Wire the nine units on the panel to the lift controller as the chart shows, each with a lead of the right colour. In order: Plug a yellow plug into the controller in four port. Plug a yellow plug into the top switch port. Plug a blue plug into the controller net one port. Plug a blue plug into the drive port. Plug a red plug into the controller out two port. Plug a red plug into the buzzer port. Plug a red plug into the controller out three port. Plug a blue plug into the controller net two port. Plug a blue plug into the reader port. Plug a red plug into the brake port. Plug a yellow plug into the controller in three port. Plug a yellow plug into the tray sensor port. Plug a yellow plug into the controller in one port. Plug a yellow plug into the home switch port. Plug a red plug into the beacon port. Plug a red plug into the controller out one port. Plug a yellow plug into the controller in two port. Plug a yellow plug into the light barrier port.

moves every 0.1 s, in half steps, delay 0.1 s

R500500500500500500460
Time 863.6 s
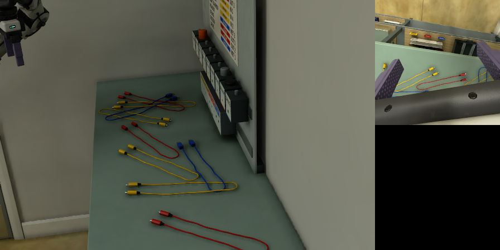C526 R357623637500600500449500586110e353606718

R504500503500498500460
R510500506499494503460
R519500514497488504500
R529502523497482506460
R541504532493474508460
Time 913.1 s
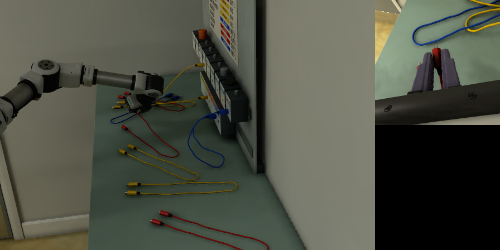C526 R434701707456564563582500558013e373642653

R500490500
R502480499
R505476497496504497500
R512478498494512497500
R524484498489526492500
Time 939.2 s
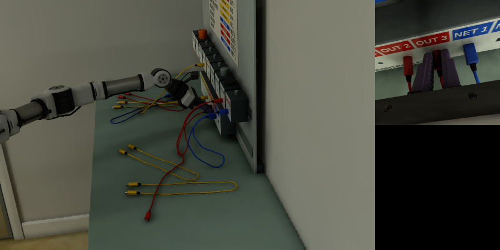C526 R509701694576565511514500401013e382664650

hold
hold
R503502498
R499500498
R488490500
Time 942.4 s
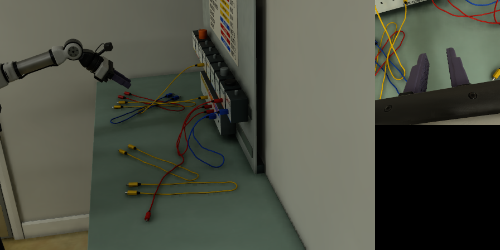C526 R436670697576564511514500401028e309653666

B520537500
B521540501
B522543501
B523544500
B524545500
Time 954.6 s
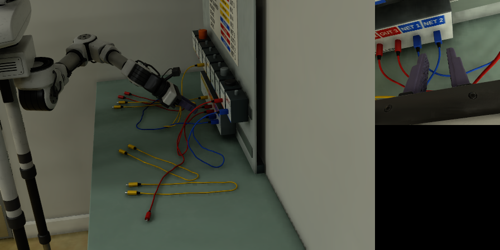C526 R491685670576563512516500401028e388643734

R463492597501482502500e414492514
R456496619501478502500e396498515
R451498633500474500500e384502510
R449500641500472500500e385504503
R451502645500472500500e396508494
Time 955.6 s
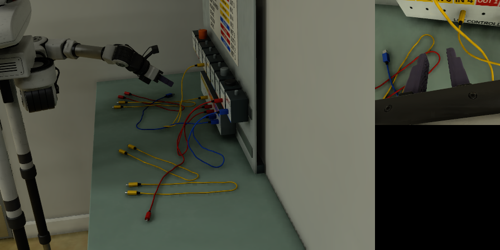C526 R467683734564564542556499417028e341644733

R458500625500476500500
R464508607500478500500e473504492
R472518589500482500500
R484538566503488501500
R498562545
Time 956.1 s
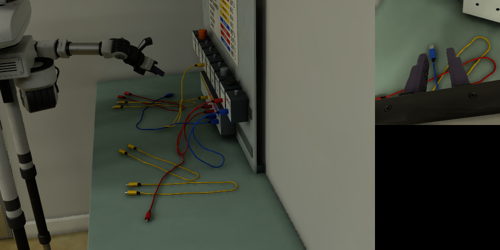C526 R458686762555565553570499429028e335647732

R507578528500498500500
R513582518
R513570511
R509548509e511528503
R505526504e505510502
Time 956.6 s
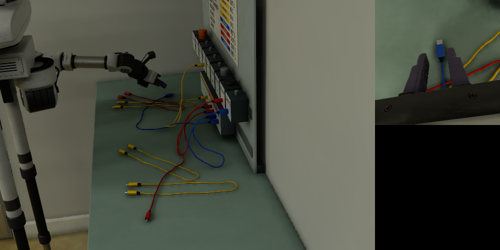C526 R460705769554564554571500430028e338659733

R501510502
hold
hold
hold
R510506510500504500500
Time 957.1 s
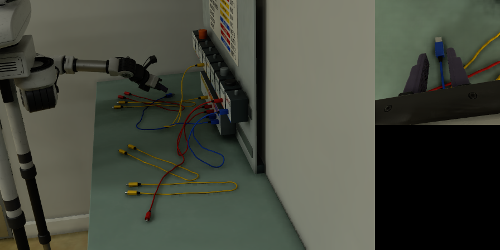C526 R460706769554564554571500430028e339659733

R521516518500508500500
R527526519500510500500
R523530517500508500500
R517530514500506500500
R511528508
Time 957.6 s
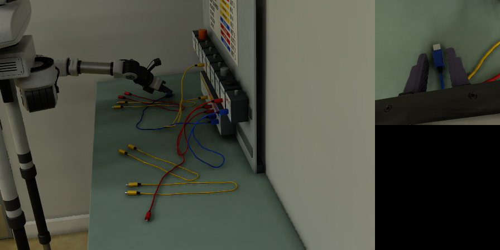C526 R466712773557565551566500425028e343662734

R506522503
R501516502500500500472
R498508501
R498506501
hold
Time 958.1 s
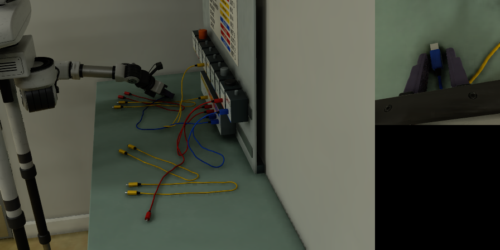C526 R466715774558564551566500425015e343665734

R503506496500500500500
hold
R501504497
R503498498
R503488498e506482503
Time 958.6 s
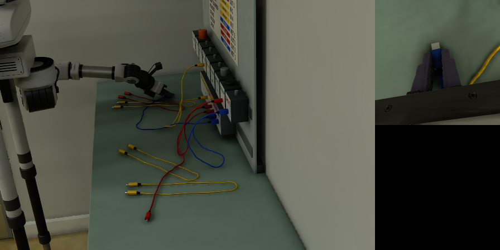C526 R466715774558564551566500425014e343665734

R501464497
R496442497
R496436497
R499442498
R502464499
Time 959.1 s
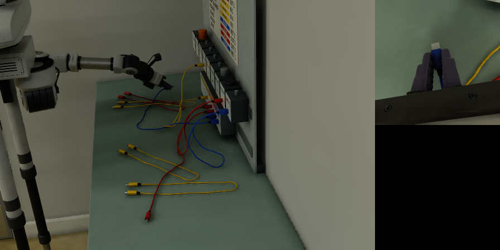C526 R466702773558564551566500425014e342657734

hold
hold
hold
R501490502
R500478500e497480499
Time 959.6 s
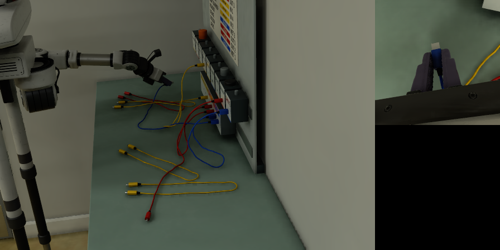C526 R466701773558564551566500425014e343655734

R501468490500502500500e495474498
R502466476500504500500e499474498
R505460456500510500500e491472496
R508452433500514500500e493466495
R513440408500518500500e494460494
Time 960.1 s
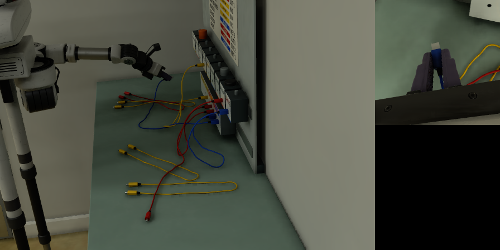C526 R467691765561564547561500421014e341648734

R518432389500522500500e497458495
R523436377498526501500e504456495
R524442372498526501500e512460498
R527452368500526500500e525466500
R531456368500526500500e536470503
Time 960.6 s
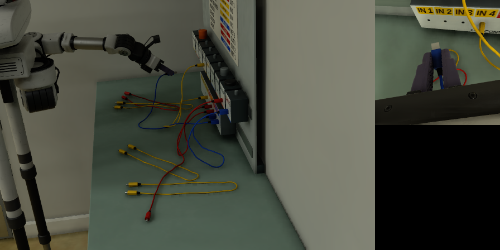C526 R474674731570564532542500409014e344638733

R539462370500528500500e550470504
R546468373498528501500e565474505
R549478379500526500500e572478505
R550488389500524500500e574482505
R554496408499520498500
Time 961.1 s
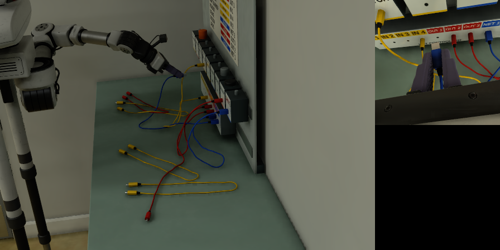C526 R484668703575564517522500402014e360631734

R559502430498516501500
R564508459500510500500
R567512481500506500500
R553512496
R535508501
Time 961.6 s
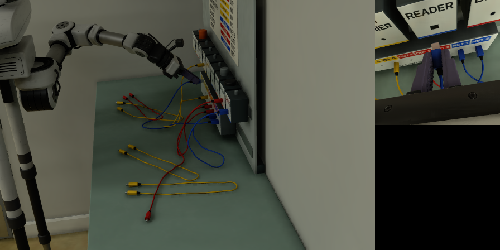C526 R501671693576565510514500401014e378632734

R515504503
hold
hold
hold
R504500500
R512498500
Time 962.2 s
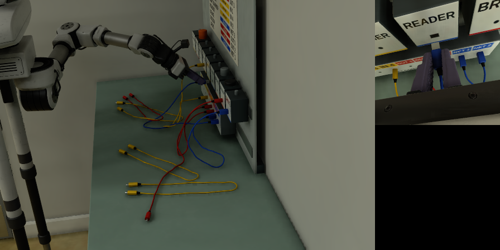C526 R502671693576564510514500401014e380633733

R514498501
R515500503
R515502503
R514502501
R514500501
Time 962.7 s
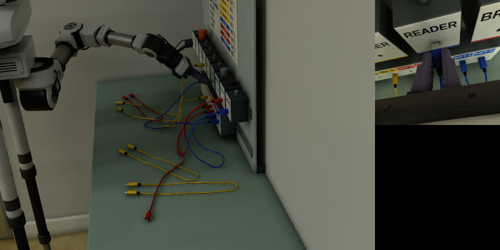C526 R506671694576564510514500401014e383633733

R515500503
R518502504
R520502503
hold
hold
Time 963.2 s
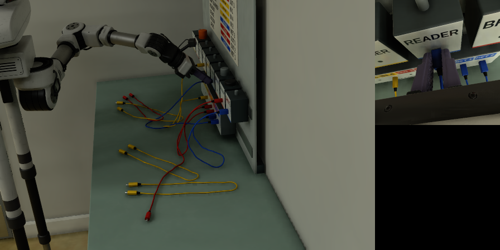C526 R508671694575565510514500401014e386633732

R505500502
R500500500
hold
R500500500
hold
hold
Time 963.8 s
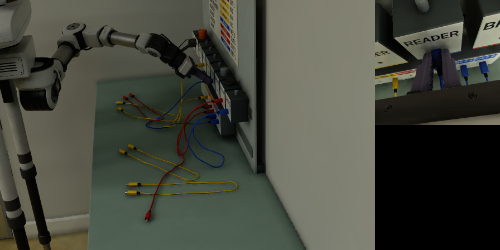C526 R508671694576564510514500401014e385633733

R500500500500500500514
hold
hold
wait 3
R493496499
R479490496e480488502
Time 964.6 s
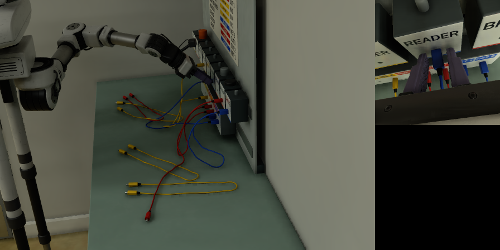C526 R508671694576564510514500401028e385633733

R459482493e463482503
R438474487500502500500e446478503
R435472479500506500500
R449480467500510500500
R467492450500518500500
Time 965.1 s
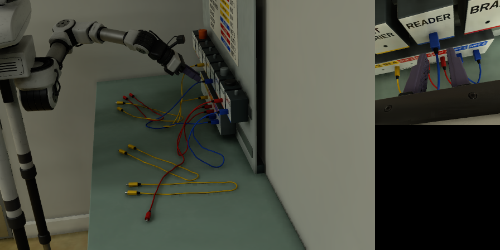C526 R495665689576564508510500401028e374629733

R478500432500526500500
R476504413500536500500
R472508392500544500500
R464512375500550500500e517514502
R460516360498554501500e532514500
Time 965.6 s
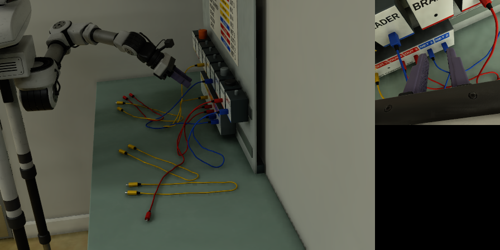C526 R488666665575564483478500402028e375632734

R458518352498558501500e547518499
R461522352500558500500
R462528354500558500500
R458532352498558501500
R457532354498558501500
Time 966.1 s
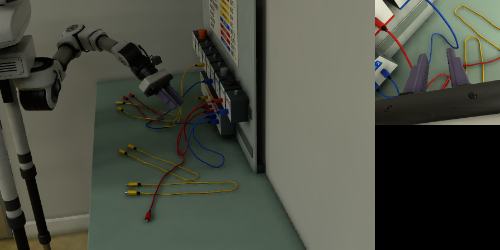C526 R478672628557564449433500425028e392637732

R458530361500558500500
R460532364500558500500
R461538361500558500500
R463542360500558500500
R464544362500556500500
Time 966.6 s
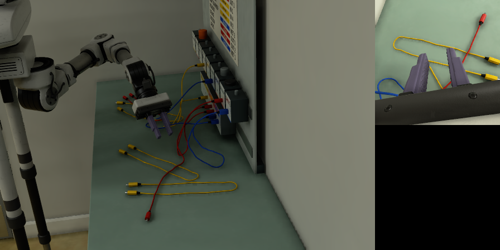C526 R469680595528564429407500463028e421646719

R465544373498552501500
R465544389498544501500
R469544407500536500500
R476542424500528500500
R485546444500520500500
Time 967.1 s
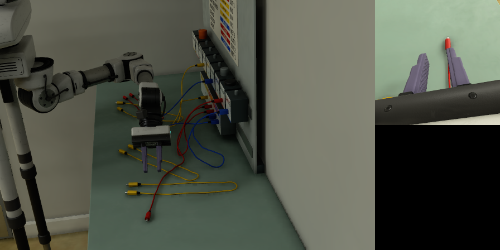C526 R460692566498564423400500503028e442658697

R490554466500512500500
R495552482500506500500
R497542495
R497526499
R498512501
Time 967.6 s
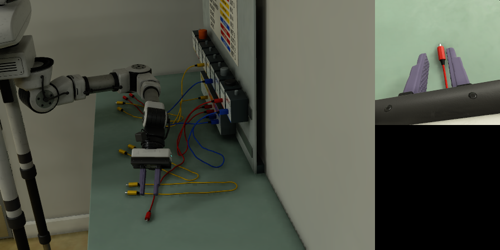C526 R458704560491564424401499511028e444665693

hold
hold
R499510487
R497522474
R496532468500502500500
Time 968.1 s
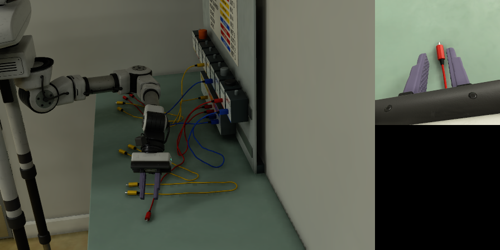C526 R458706557491564424401499511028e445665690

R497536474
R498534480
R498532488
R500524491
R501516497500500500472
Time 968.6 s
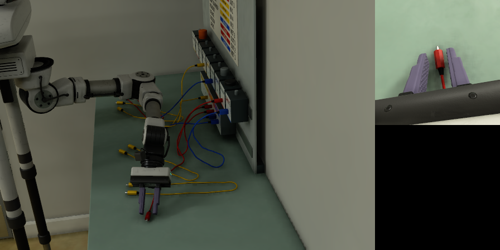C526 R457714552491564424401499512028e447669686

R502508499
R502504499
hold
hold
hold
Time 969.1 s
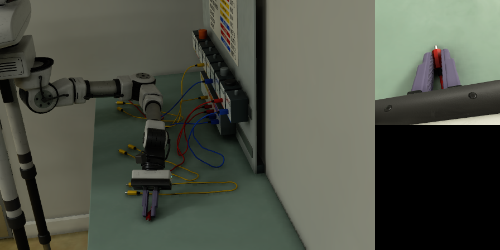C526 R458715552491564424401500511013e447670686

hold
R497498499
R498488501
R498464501500500500500
R498444501
R500434500
R503440501
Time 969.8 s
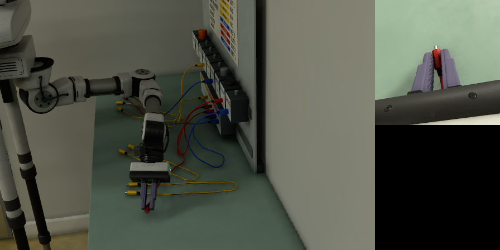C526 R458706552491564424401500511013e448665686

R500462500
R500484500
hold
hold
R500490500
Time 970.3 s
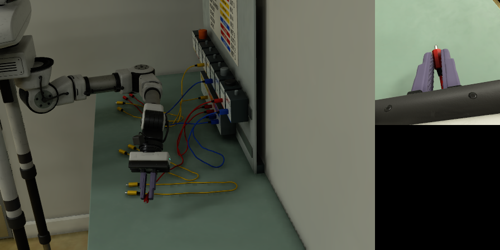C526 R458701552491564424401500511013e448662686

R500480500
R502474508500496500500
R505474518500492500500
R512474537500484500500
R517472555500476500500
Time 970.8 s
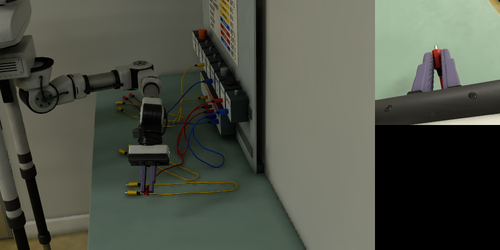C526 R459695556495564423400500506013e446658690

R523464577500466500500
R527456593500458500500
R532452610500450500500
R536452622500444500500
R542454628500442500500
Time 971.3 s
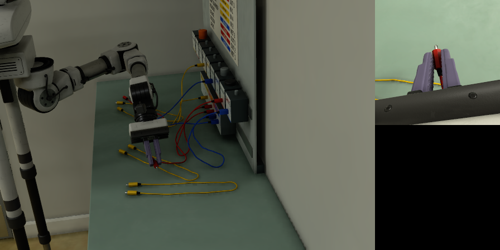C526 R467683584529564429407500462013e429644711

R546456630500440500500
R548460631500440500500
R547460632500440500500
R547464629501440502500
R547468629501438502500
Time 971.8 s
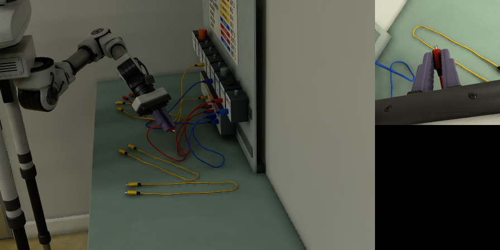C526 R478673618560564453439499421013e406636726

R550474630502438499500
R549478633502438499500
R546484630500440500500e458478507
R543490625500442500500
R537494615502448499500
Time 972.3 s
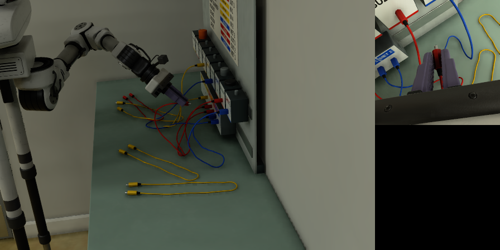C526 R489668651576564489487499401013e393632730

R531498600503454501500
R532504581501462502500
R540508563500472500500
R551514542500482500500
R559516527500490500500e535504489
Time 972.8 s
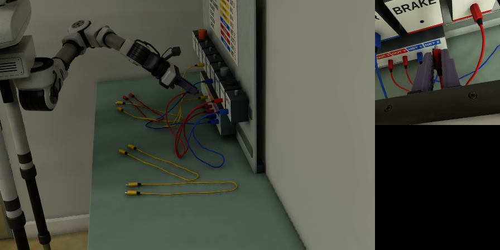C526 R500670668576564509513499401013e394631730

R550514515
R534508511
R516504505
hold
R500500500
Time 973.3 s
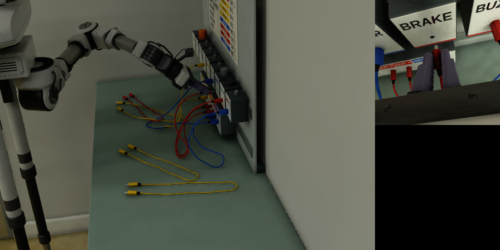C526 R506671669576564510514499401013e398632728

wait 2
R506498503
R513494507
R516496507
R515496506
R514498504
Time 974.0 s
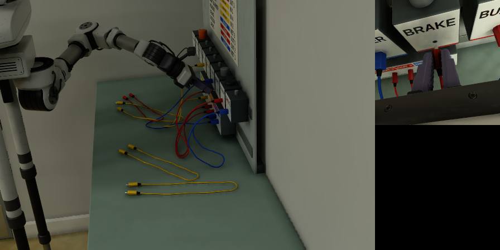C526 R508671671576564510514500401013e399632728

R513498502
R513498502
R517498506
R520498507
R520500507
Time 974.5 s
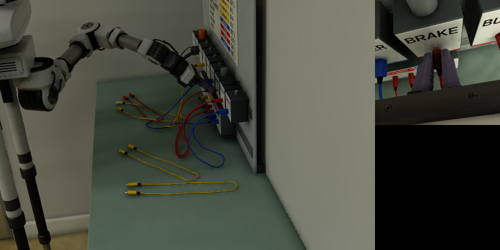C526 R511671671575565509513499401013e401632727

hold
hold
R507498505
R502498503
hold
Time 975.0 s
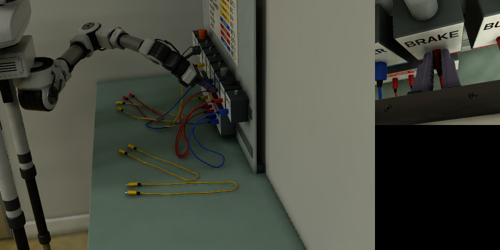C526 R511671671576565510513499401013e401632727

hold
R502498503502498499515
hold
hold
hold
hold
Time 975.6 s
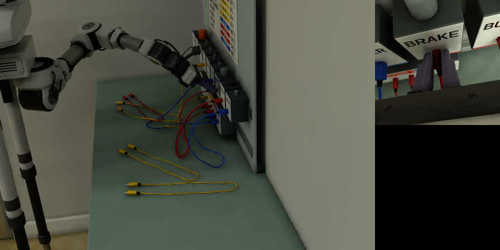C526 R512670671576565510514500401020e401632727

hold
R497498499
R486492499
R469484497
R448474493500502500500
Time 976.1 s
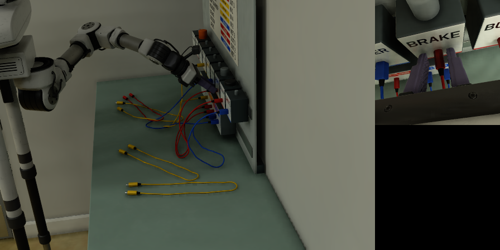C526 R510669671576564511514500401028e399631728

R436470488500504500500e451478511
R443476484499510503500e455482509
R460486479498520505500
R474496474499532510500
R477502467501540513500
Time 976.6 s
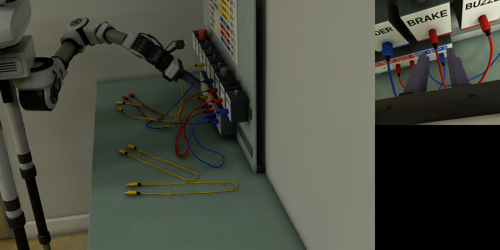C526 R497664667575566503504500400028e389629731

R472506458503552517500
R467508450504564519500
R463508443506574519500
R460508437508582518500
R456514430511588515500
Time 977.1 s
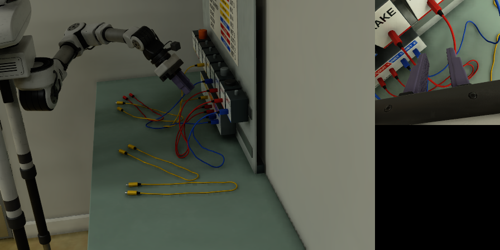C526 R489665655556577470453500412028e390636732

R453518428511590512500
R453522428511590508500
R452524431507590505500
R454526430504590503500
R455528429501590502500
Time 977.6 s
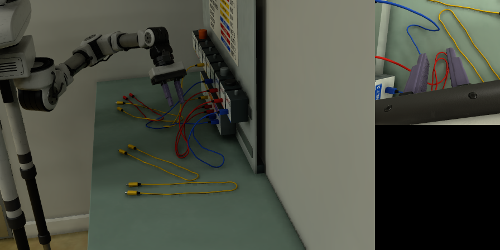C526 R477670637515584447404500472028e408648727

R455528429498590501500
R456528430494590501500
R455532431489590504500
R455536431484590509500
R455538431482590513500
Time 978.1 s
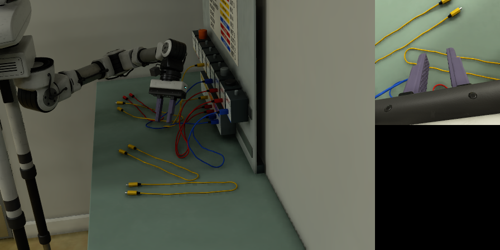C526 R466678619470580448413499549028e429660712

R454540434484588516500
R456542438486582519500e572526400
R459540443489576522500e564492402
R464534449493566520500e555464410
R468530456494556517500e544460418
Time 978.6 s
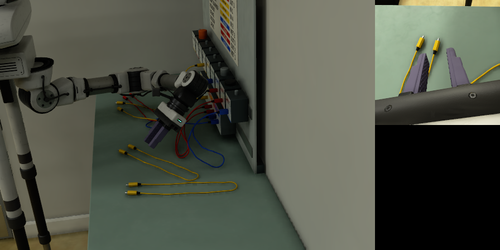C526 R455688603429566477468499595028e447663688

R479532466496542514500e534474426
R486538476500532512500e525478438
R491550484499522507500e515482457
R492558491500512504500e509494472
R495552496e503508489
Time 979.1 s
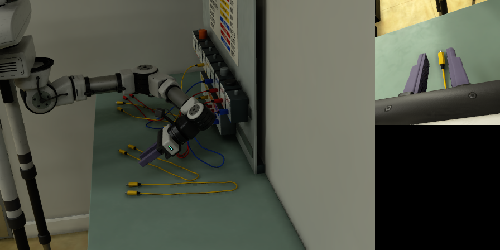C526 R450698596418557499499500600028e453658674

R499538498500502500500
R503518501
hold
hold
hold
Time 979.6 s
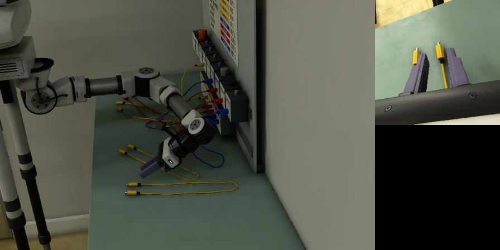C526 R450705596418557501501500600028e453661673

R485508502500498500500
R470518501500496500500
R464528502500496500500
R467532502
R477534504500498500500
